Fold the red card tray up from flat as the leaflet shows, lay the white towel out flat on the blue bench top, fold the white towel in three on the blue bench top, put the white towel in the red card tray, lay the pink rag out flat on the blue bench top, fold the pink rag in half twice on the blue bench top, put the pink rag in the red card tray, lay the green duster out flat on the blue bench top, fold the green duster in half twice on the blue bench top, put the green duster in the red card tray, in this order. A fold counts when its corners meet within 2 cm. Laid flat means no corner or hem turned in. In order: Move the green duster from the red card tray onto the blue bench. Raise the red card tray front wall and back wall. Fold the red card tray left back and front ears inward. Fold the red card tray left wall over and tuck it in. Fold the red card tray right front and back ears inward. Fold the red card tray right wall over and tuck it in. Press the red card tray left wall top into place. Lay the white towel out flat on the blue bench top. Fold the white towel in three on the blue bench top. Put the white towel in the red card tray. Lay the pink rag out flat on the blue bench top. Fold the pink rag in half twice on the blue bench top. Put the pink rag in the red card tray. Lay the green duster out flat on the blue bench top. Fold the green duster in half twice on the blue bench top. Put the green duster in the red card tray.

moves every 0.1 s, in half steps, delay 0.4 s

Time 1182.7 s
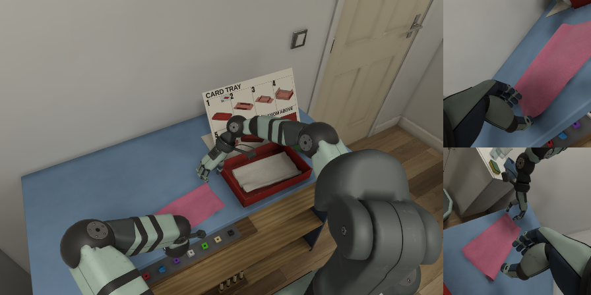C545 R493696409493599509420500440037t513515605i518564605m503564605r489564602e559623375 L456719367490598514555517419037t513486604i518436605m503436605r489436602e440627309

L476466487498530499500
L476466487498530500500
L478470485498530500500
L480474484498530499500
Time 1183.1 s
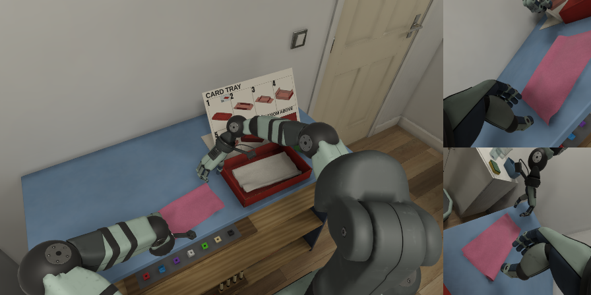C545 R492696409493599509420500440037t513515605i518564605m503564605r489564602e559623375 L451710365494599515539516409037t513486604i518436605m503436605r489436602e429623293

L478478485498530499500
L476482485498530500500
L476484485498532500500
L476486485498530500500
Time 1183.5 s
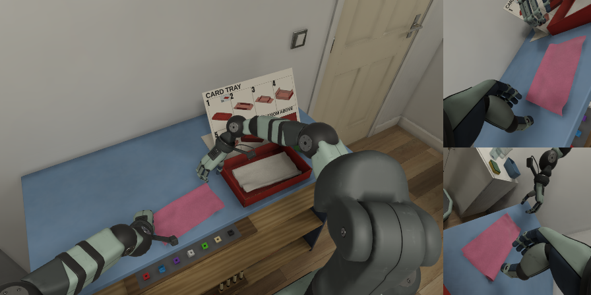C545 R492696409493599509420500440037t513515605i518564605m503564605r489564602e559623375 L446704362498599514517514402037t513486604i518436605m503436605r489436602e423624277

L476488485498530500500
L476488485498530500500
L476490485498530500500
L476490485499530502500
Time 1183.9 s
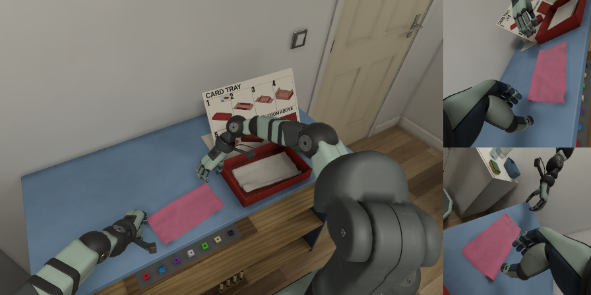C545 R492696409493599509420500440037t513515605i518564605m503564605r489564602e559623375 L441700359501599513494513401037t513486604i518436605m503436605r489436602e420626266

L475488484499530502500
L475486484496530501500e500502500
L475488484496530501500
L474490486498530500500
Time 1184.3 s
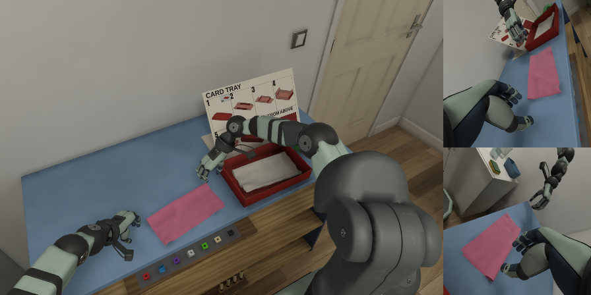C545 R492696409493599509420500440037t513515605i518564605m503564605r489564602e559623375 L435698356503599511471511405037t513486604i518436605m503436605r489436602e420627262

L482492492498522500500
L495496497
hold
hold
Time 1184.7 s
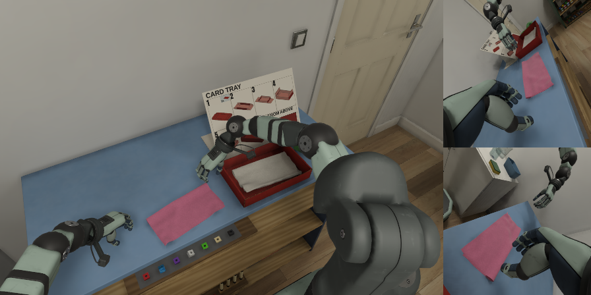C545 R492696409493599509420500440037t513515605i518564605m503564605r489564602e559623375 L429696352505600508450510414037t513486604i518436605m503436605r489436602e420627262

R483512482498498499500
R463528466495498497500t500499500i500501500m500501500r500501500
R452532458493498498500t500496500i500505500m500505500r500505500
R450530457494496500500t500499500i500501500m500501500r500501500
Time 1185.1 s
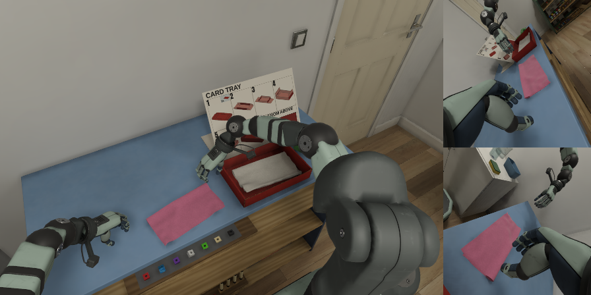C545 R492696409493599509420500440037t513515605i518564605m503564605r489564602e559623375 L428696352505600508447509416037t513486604i518436605m503436605r489436602e420626263

R453532460496496499500t500496500i500503500m500503500r500504500
R460534465496498499500t500496500i500504500m500504500r500504500
R468536471496498499500
R474536478496498499500t500497500
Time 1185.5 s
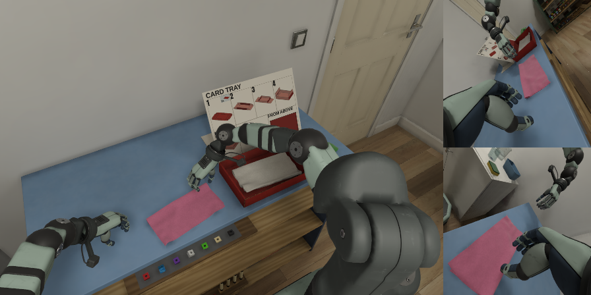C545 R482703401495600504422499438042t512512605i518567605m503567605r489567602e552629374 L427696352505600508447509416037t513486604i518436605m503436605r489436602e420626263

R479538481496498499500
R484538485496500499500
R491534490
R497528495
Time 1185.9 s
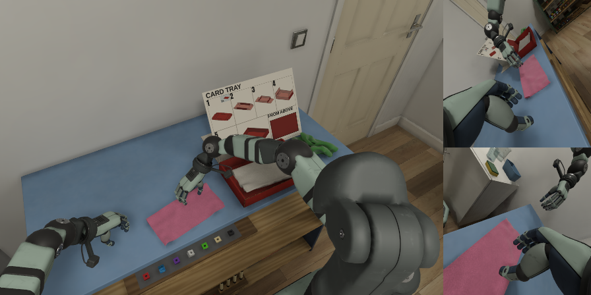C545 R474711394497600500423497437049t512509605i518570605m503570605r489571602e546637373 L428696352505600508447509416037t513486604i518436605m503436605r489436602e420626263

R501524496
R503524495
R504514499
hold
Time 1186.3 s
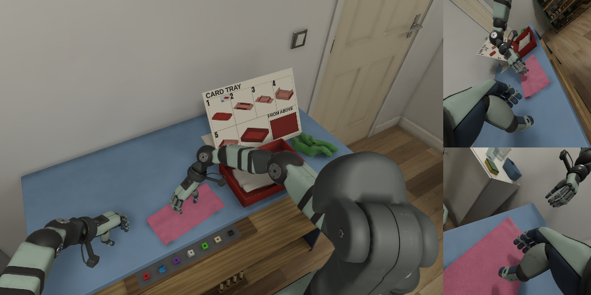C545 R471719393497600498423497437050t512508605i518571605m503571605r489571602e543645372 L428696352505600508447509416037t513486604i518436605m503436605r489436602e420626263

hold
hold
hold
hold
